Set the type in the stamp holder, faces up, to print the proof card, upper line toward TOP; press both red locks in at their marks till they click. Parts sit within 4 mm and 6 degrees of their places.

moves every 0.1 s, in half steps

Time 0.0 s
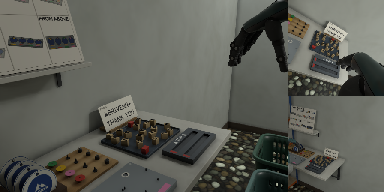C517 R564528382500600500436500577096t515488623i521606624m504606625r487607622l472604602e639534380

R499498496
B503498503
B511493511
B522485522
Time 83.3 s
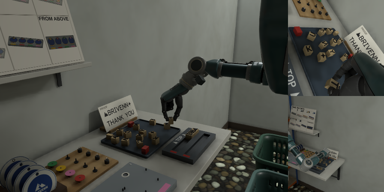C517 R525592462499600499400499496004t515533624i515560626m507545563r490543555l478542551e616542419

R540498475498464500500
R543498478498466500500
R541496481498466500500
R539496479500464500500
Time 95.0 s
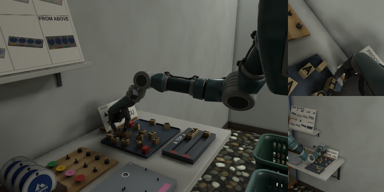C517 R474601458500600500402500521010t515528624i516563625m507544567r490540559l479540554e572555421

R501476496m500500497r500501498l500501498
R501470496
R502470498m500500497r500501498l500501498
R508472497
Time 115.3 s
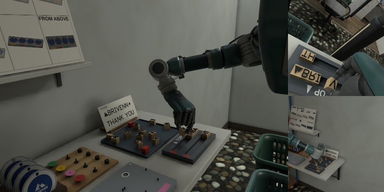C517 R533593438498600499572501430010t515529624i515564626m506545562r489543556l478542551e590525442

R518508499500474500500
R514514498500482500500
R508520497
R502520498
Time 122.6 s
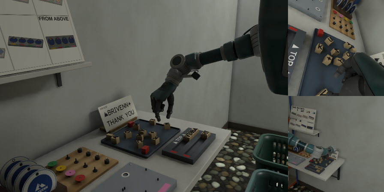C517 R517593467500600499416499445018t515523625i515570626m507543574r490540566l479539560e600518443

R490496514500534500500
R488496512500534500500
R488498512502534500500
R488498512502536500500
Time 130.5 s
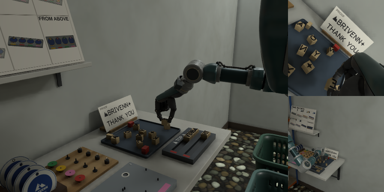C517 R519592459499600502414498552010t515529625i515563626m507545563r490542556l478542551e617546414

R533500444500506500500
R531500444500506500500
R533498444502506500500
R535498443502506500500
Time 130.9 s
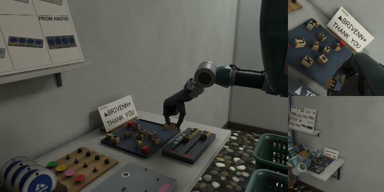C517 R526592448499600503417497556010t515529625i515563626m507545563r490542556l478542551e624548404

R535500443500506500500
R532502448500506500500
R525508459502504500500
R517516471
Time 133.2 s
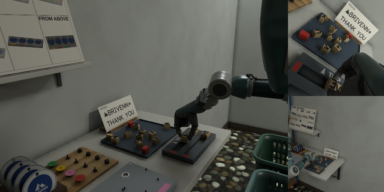C517 R534598436499600503419498559010t515529625i515563626m507545563r490542556l478542551e631549390

R498504498
R498506498
R498506500
R498506502
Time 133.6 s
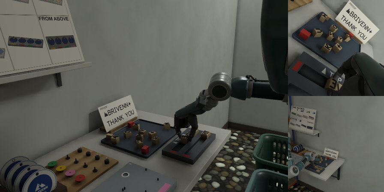C517 R534599436499600503419498559010t515529625i515563625m507545563r490542556l478542551e631549390

R498504502
R500502500
R500500500
hold
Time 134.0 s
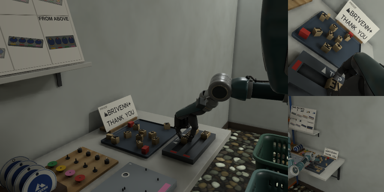C517 R534600436499600503419498559010t515529625i515563625m507545563r490542556l478542551e631549390

hold
hold
R498500500
R500500500
hold
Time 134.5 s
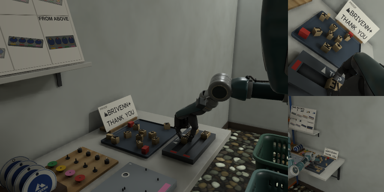C517 R534600437499600503419498559010t515529625i515563625m507545563r490542556l478542551e631549390

hold
hold
Rt501506499i501495499
Rt500501500i500499500
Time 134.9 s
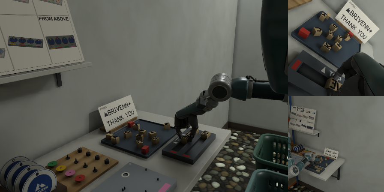C517 R534600437499600503419498559011t515528625i516563626m507545563r490542556l478542551e631549390

Rt500499500i500501500
Rt500499500i500502500
Rt500498500i500502500
Rt500497500i500503500
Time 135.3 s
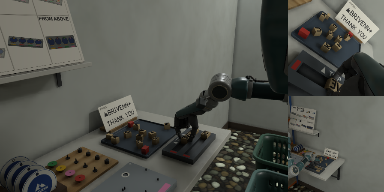C517 R534600437499600503419498559014t515526625i515566626m507545563r490542556l478542551e631549390

hold
Rt500499500m500499505r500499504l500500502
Rm500498507l501498505
Rm500499507r500497504l500499503
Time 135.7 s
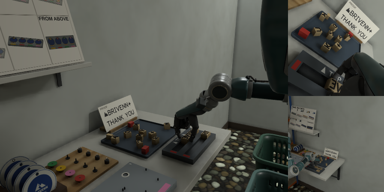C517 R534600437499600503419498559016t515525625i515568626m507543567r490542560l478541554e631549390

Rt500501500m500500503r500499505l501498505
Rm499500502r500500505
Rm499500502
Rm500500502r500500502l500500502
Rm500500502l500500501
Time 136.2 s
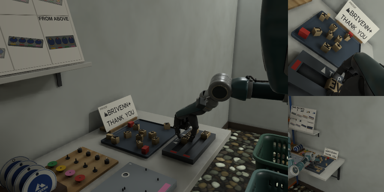C517 R534600437499600503419498559015t515525625i516568626m506543572r490540566l479539559e631549390

R500494500m500501502
R500484500
R498476500
R498474498
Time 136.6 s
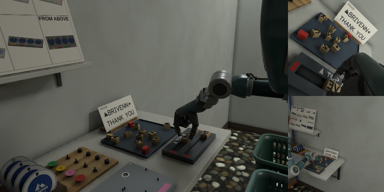C517 R534597437499600503419498559015t515525625i516568626m506543574r490540566l479539560e631548391

R495478507500494500500
R488484524500482498500
R483492540498474498500t500499500i499500500
R478498548498468500500
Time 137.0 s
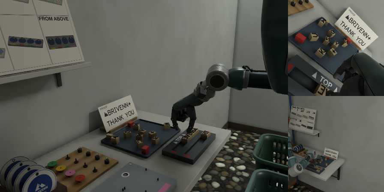C517 R532594442500600502413499549016t515525625i515568626m506544574r490540566l479539560e631543401

R480500548498466500500i500501500
R482498550500466500500
R482496550500466500500
R478494550498466500500
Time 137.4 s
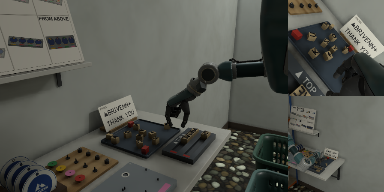C517 R528594453500600501403499525017t515524625i515569626m506544574r490540566l479539560e627531419

R479494552498468500500
R481494552500468500500
R483498552500468500500
R480500550500468500500
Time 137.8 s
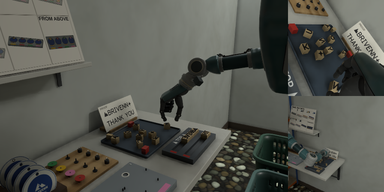C517 R524593464500600501400500504017t515524625i515569626m506544574r490540566l479539560e618526430

R484506535500474500500
R491516516500486500500
R496518501500494500500
hold
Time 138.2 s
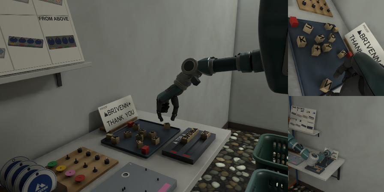C517 R521596471500600500401500489017t515524625i515569626m506544574r490540566l479539560e611530432

hold
hold
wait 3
R503498495
hold
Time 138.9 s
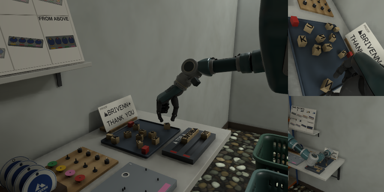C517 R521596470500600500401500488017t515524625i515569626m506544574r490540566l479539560e611530432

hold
hold
R499502496
R497506496
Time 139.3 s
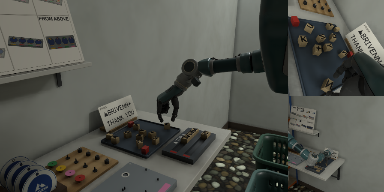C517 R521597470500600500401500488017t515524625i515569626m506544574r490540566l479539560e611530432

R497508494
R497508494
R497508496
R499508496
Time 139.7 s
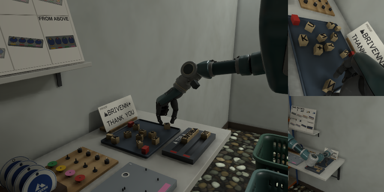C517 R520599470500600500401500489017t515524625i515569626m506544574r490540566l479539560e610532431

R499508496
R502508498
R500508498
R500508498
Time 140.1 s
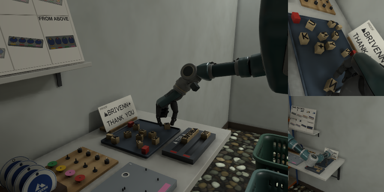C517 R520601470500600500401500488017t515524625i515569626m506544574r490540566l479539560e610533431

hold
R502500498
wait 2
Rt500503500i499497500
Rt500507500i500494500
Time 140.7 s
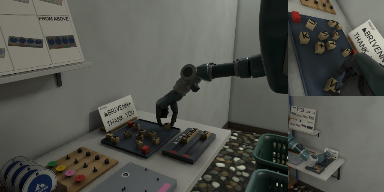C517 R520601470500600500401500488015t515526625i515568626m506544574r490540566l479539560e609533431

Ri500493500
Rt500506499i501493499
hold
Rt501509497i501491497m500500498r500500498l500500498
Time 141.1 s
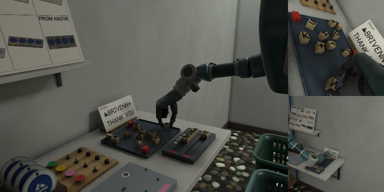C517 R520601470500600500401500488010t515529625i515564626m506544574r490540566l479539560e609533431

Rt501512496i501489496m500500497r500500497
Rt501512497m500500497r500500497l501500497
Rm500500497r500500497
Rt501511497m500500497r500500497l501501497
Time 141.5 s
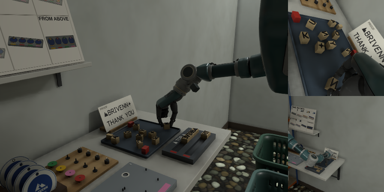C517 R520601470500600500401500488009t515530625i515564625m506544570r490540562l479539556e609533431

Rm500500497r500500497
hold
R502490498m500500497r500501497l500500498
R501480496
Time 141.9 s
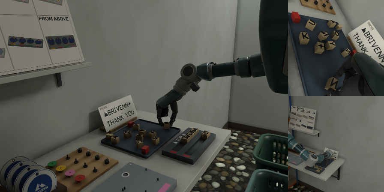C517 R520601470500600500401500488009t515530624i515564625m506544567r490540559l479540554e610533431

R501474496m500500497r500501498l500500498
R501472494
R503472493500504500500m500501498r499501498l500501499
R504476487500506500500
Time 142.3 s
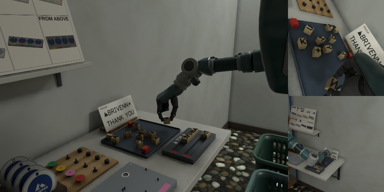C517 R521595469500600500400500490009t515530624i515564625m507545564r490542557l479541552e612530432

R509484472500516500500
R514492453500526500500m500500499r500501499l500501499
R518498438500532500500
R519498436500532500500
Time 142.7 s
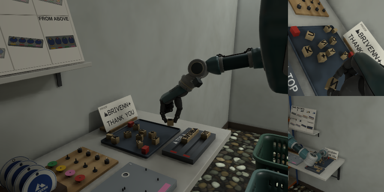C517 R524593459500600500400500509009t515530624i515564625m507545563r490543556l478542551e620524430

R519498436500532500500
R518500438500534500500
R518500438500534500500
R519498436500534500500
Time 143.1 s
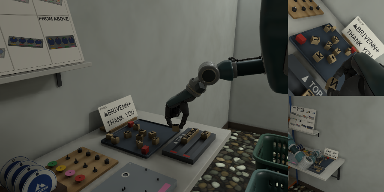C517 R528593446500600500406500534009t515530624i515564625m507545563r490543556l478542551e628529420

R517498436500534500500
R516498438500534500500
R511502447500528498500
R507510460500520498500
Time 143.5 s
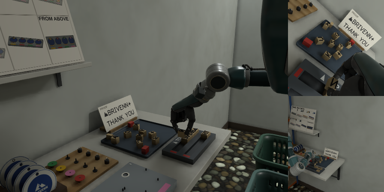C517 R531593434500600500416500554009t515530624i515564625m507545563r490543556l478542551e632541403

R504520477500512500500
R502526489
R499520496
hold
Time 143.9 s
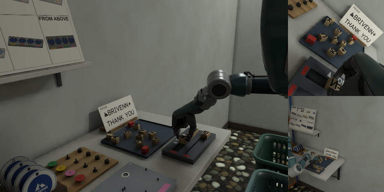C517 R531598432500600500418500557009t515530624i515564625m507545563r490543556l478542551e632545397

hold
R500500498
hold
R500500500502502498500
R500500502504502497500
R500502500
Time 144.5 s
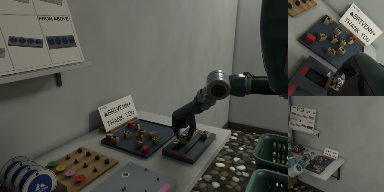C517 R532598432501600501418500558009t515530624i515564625m507545563r490543556l478542551e631545397

R500504498
R500506498
R498506498
R499506496
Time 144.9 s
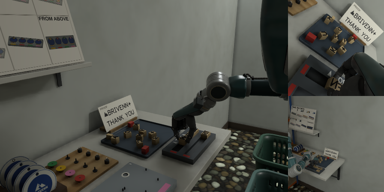C517 R532599432501600501418500558009t515530624i515564625m507545563r490543556l478542551e631546397

R499504496
R500504498
R500504500
hold
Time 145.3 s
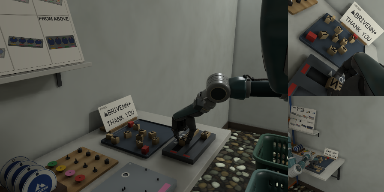C517 R532600432501600501418500558009t515530624i515564625m507545563r490543556l478542551e631546396

R502500500
hold
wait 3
Rt500507498i501493498
Rt500502500i500498500
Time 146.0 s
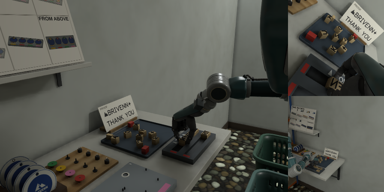C517 R532600433501600501418500558009t515530624i515564625m507545563r490543556l478542551e631546396

Rt500499500i500501500
Rt500498500i500501500
Rt500498500i500501500
Rt500498500i500502500
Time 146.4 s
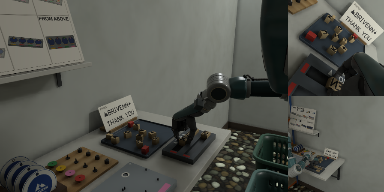C517 R532600433501600501418500558013t515528624i515566626m507545563r490543556l478542551e631546396

hold
Rt500498500m500499503r500499502l500499501
Rm500499507r500498506l501498505
Rm500498507r500499504l500499504
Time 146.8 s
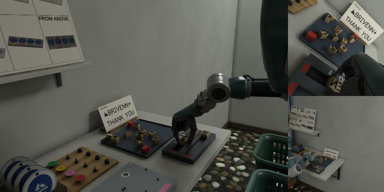C517 R532600433501600501418500558015t515526624i515568626m507544566r490541558l478540552e631546396

Rm500500505r500499503l501498504
Rm500501504r500499505l500499504
Rl500499504
Rr500501503
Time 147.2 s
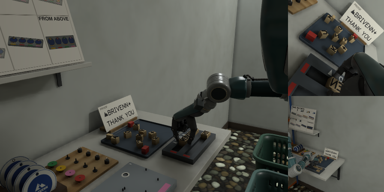C517 R532600433501600501418500558015t515526624i515568626m507544572r490540563l479539557e631546396

Rm500500502r500500502
Rr500500501
hold
R498500500
hold
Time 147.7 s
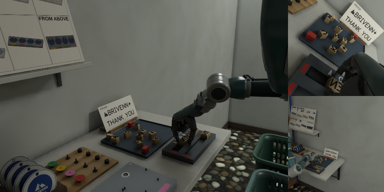C517 R532600433501600501418500558015t515526624i515568626m507544574r490540566l478539559e631546396

hold
hold
R500488500
R498476500
R498472500
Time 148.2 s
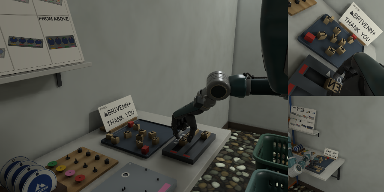C517 R532599433501600501418500558015t515526624i515568626m507544574r490540566l478539559e631545398

R494474501
R476480504500496500500
R457486509500492500500t500499500
R446494515500488500500
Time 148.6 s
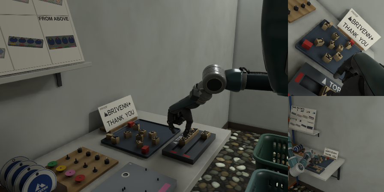C517 R527594434501600501417500555016t515525624i515568626m507544574r490540566l478539559e628545403

R440498518500486500500i500501500
R439496521500486500500
R439496521500486500500t500499500
R440498517498486500500
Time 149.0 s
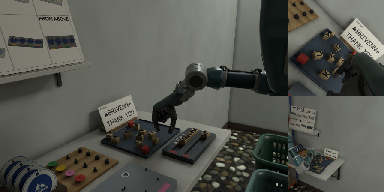C517 R516593439501600501412500548017t515525624i515569626m507544574r490540566l478539559e616547413

R442500514498488502500
R442500518500488502500
R443498520500486502500
R443500520500486500500
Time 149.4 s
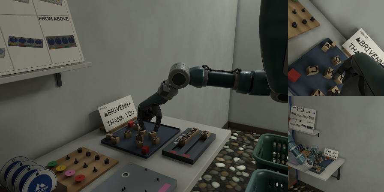C517 R501593444501600501407500537018t514524624i515569626m507544574r490540566l478539559e605549419

R446506517500488500500
R463516510500492502500
R484520501
R499512496
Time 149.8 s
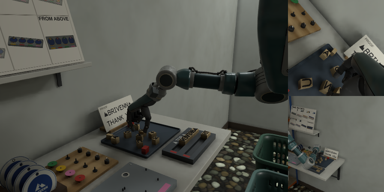C517 R493597447500600500405500531018t514524624i515569626m507544574r490540566l478539559e596550421

hold
R500500498
hold
hold
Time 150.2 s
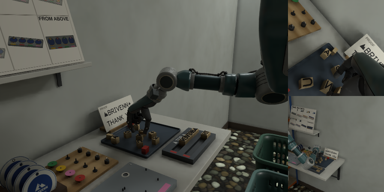C517 R493597447500600500405500532018t514524624i515569626m507544574r490540566l478539559e596551421

R501502494
R503506491498500500500
R503508491
R501506496
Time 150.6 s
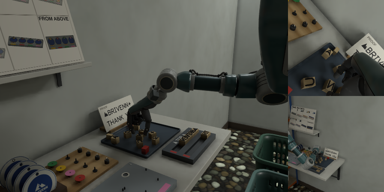C517 R493598446500600500405500532018t514524624i515569626m507544574r490540566l478539559e597551421

R502506498
R500506498
R499506496
R499506496
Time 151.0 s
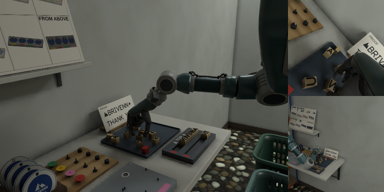C517 R493600446500600499405500532018t514524624i515569626m507544574r490540566l478539559e596552420

R502506498
R502502498
hold
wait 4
R502496498
